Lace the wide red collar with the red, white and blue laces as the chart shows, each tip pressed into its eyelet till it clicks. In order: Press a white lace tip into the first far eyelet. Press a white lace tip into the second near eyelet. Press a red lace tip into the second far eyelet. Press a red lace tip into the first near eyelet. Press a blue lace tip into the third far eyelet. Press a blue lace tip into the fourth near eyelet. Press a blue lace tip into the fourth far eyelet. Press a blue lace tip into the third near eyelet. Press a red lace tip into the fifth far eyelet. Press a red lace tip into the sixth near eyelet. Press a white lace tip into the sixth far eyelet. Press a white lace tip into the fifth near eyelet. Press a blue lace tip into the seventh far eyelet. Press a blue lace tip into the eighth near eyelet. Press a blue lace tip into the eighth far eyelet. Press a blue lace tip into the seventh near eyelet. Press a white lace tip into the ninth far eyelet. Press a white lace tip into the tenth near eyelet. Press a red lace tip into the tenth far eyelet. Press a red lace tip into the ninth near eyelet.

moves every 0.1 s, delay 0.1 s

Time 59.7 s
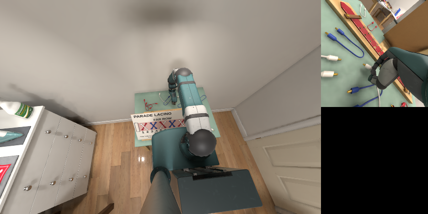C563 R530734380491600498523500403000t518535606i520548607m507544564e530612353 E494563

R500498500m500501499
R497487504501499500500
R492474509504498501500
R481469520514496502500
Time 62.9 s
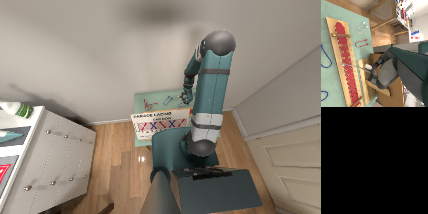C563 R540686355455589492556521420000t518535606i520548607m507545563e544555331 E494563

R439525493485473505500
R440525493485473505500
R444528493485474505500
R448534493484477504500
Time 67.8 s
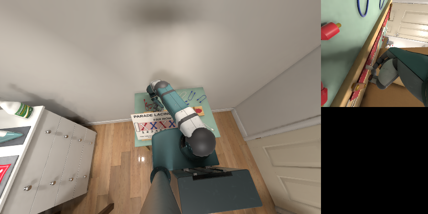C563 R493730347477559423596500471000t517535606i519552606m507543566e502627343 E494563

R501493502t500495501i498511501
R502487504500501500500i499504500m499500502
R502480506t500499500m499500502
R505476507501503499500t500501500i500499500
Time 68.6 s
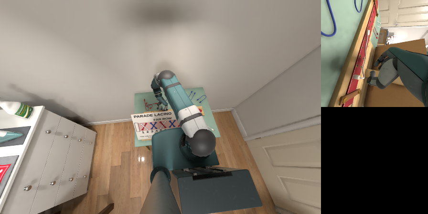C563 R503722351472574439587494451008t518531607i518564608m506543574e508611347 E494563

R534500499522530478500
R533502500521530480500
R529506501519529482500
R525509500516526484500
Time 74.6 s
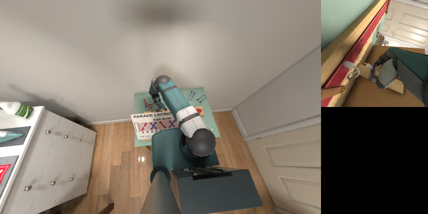C563 R500722336477546414596499473000t518536607i519549607m506545563e503618345 E494563

R501507505
Rt500507496i501494496
R500500500501500500500t500505498i501495498
Rt500504498i500496498m500500501
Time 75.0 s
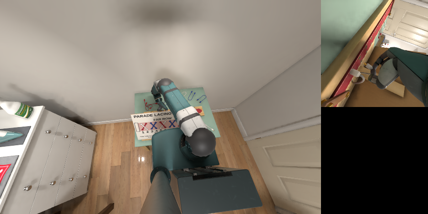C563 R502725339474544414596500471000t518536607i521549607m506545563e507625346 E494563

hold
Rm500499502
hold
hold
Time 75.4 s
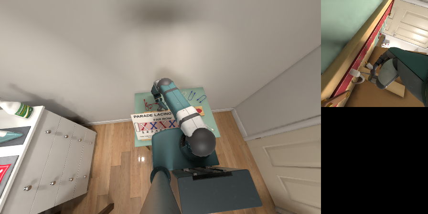C563 R502725339474544414596500471000t518535607i519549608m506545564e507624346 E494563

hold
hold
hold
hold
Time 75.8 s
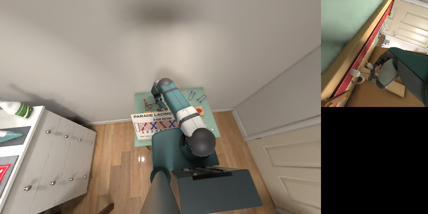C563 R502725339474544414596500471000t518535607i519549608m506544565e507624346 E494563

Ri501495497
Rt500505498
Rt500506497m500501499
Rt500505498i501496497
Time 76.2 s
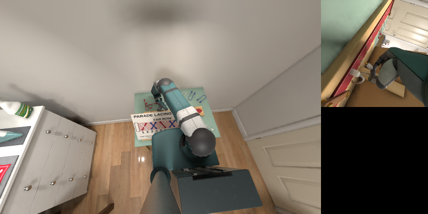C563 R502725339474544414596500471000t518535607i519549608m506544565e507624346 E494563

R499501499m500501500
R499503497500499500500m500500501
R499505496
R499507498
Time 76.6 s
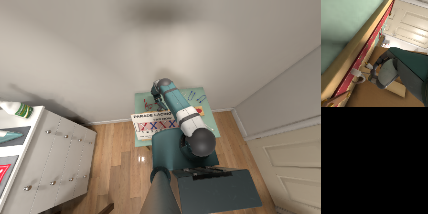C563 R501726339474544414596500471000t518536607i520550608m506545564e506625345 E494563

R500507500
R500505500
R500502500
R500502500
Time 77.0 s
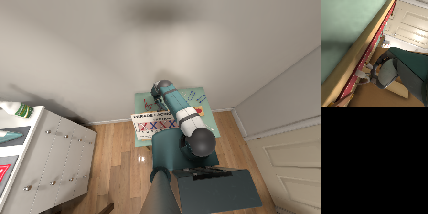C563 R501728338475544414596500472000t518536607i520550608m506545565e506627345 E494563

hold
hold
R501501502t500505497i501495497
R501501503t500506497i501494496m500500499
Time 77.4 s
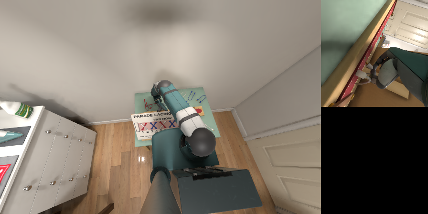C563 R501729338475544414596500472000t518536607i520550608m506545565e506628345 E494563

R502501505500501500500t500507497i501493496
R502501506t501507496i501493495m500500498
R502501506500501500500t501508496i501492495
R503502505500501500500
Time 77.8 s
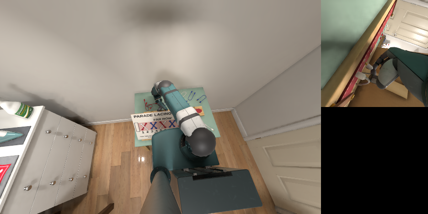C563 R501728340473544414595500470000t517536607i519550608m506545563e507628345 E494563

R503502505500501500500
R503502505500501500500
R502502504
hold
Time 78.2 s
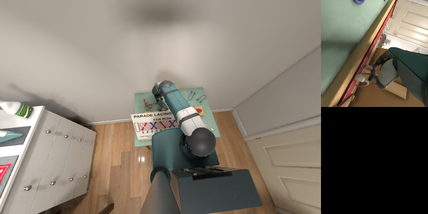C563 R502729342472544415595500469000t517536607i520549608m506545563e508629346 E494563

R500502500
R500503499
R500504499
R501505499
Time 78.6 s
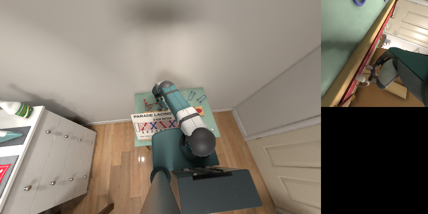C563 R502729342472544415595500469000t517536607i520549608m506545563e508630346 E494563

R501504499
R500504499
R500504499
hold
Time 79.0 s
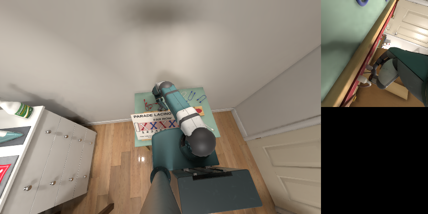C563 R502730342472544415595500469000t517537606i520549607m506545563e508631345 E494563

R500503500
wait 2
Rt502506497i501495496m500500501
R500501500t502501500i500503499m500499505
R500500500t501495500i498512500m500500506
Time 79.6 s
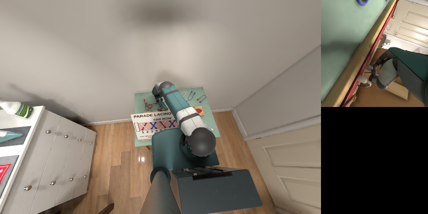C563 R502730342472545415595500469000t516537606i520549607m506545563e508631345 E494563

R500499500499500500500t501493502i498513501m500498508
R501495501t501493501i498513500m500499507
R502490503i499506500m500499504
R502483506500501500500t500499499i499501500m500500502
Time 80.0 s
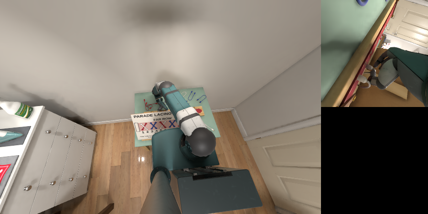C563 R502729342472544415595500469006t517531607i518562608m506543571e509630345 E494563

R502477508500502500500i500499500m500501501
R498480509503498507500
R491491512508493519500
R486499513512488527500m500500501
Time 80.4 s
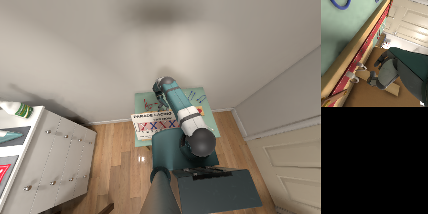C563 R502721345470544416595504468008t517530606i518564608m506543574e509621347 E494563

R486501513515484530500
R487501513516482530500
R487502513517480529500
R487502513518478527500
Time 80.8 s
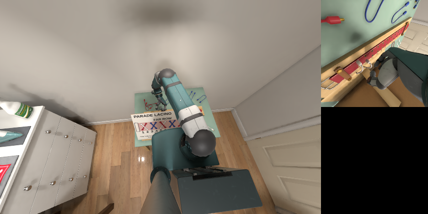C563 R497722350468547418588547493008t517530606i518564607m506543574e508607347 E494563

R487501513518476525500
R487501513519475523500
R487502513520473521500
R486502513520472519500
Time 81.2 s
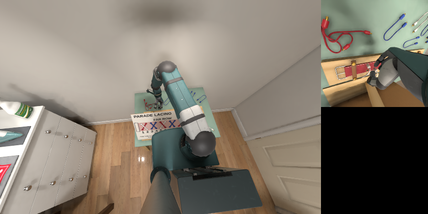C563 R492723356477558422560572535008t517530606i518564607m506543574e507593344 E494563

R486501513521472517500
R487502512522471515500
R488502512522471513500
R487504512523471510500
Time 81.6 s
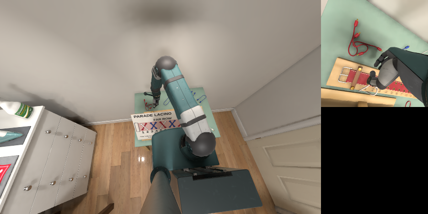C563 R487724362491575435518566573008t517530606i518564607m506543574e505585341 E494563

R487506512524471508500
R489510509526471507500
R491513507527472505500
R493514505526474503500
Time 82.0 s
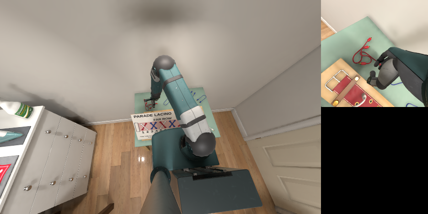C563 R482726368502591459480541589008t517530606i518564607m506543574e503584340 E494563

R494514504525477501500
R495514503520483500500
R496513502513489500500
R497509501507494500500
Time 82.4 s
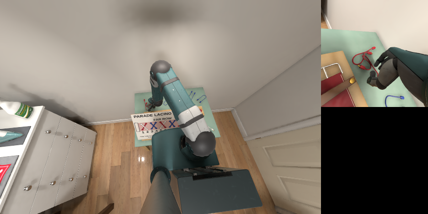C563 R479733371508600499445505583008t517530606i518564607m506543574e500591340 E494563

hold
R500501500
hold
Rt500501500i500499500
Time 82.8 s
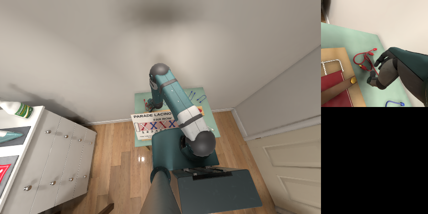C563 R479735372508600506441500581008t517530606i518564607m506543574e499594341 E494563

R500504499t500505500i500495500
R499510498
R498515498500499500500i500495500
R498517498i500495500
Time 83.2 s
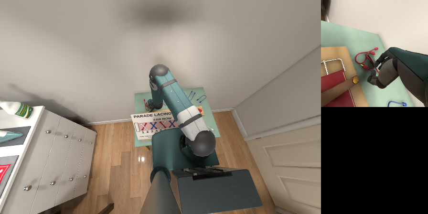C563 R478738372508600505441500581002t517534606i518560608m506543574e498596341 E494563

R499513499t500501500i500495500
R500508499t500496500i500495500
Ri501495500
R501502499i500496500
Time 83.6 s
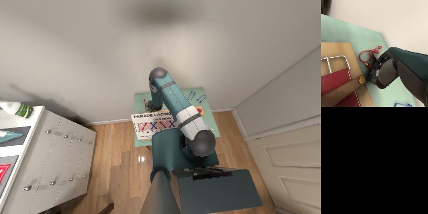C563 R478742372508600506440500580000t517534606i519555607m507543574e498601342 E494563

Ri500496500
Ri500496499
hold
Ri500500501
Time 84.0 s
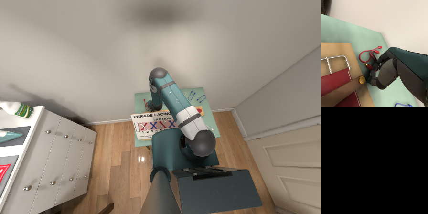C563 R478742372508600506440500580000t517531606i519550607m507543574e498602342 E494563

Rt500504499i500499499m500500499
Rt501506498i501496498m500500497
Rt501508497i501494497
Rm500500497
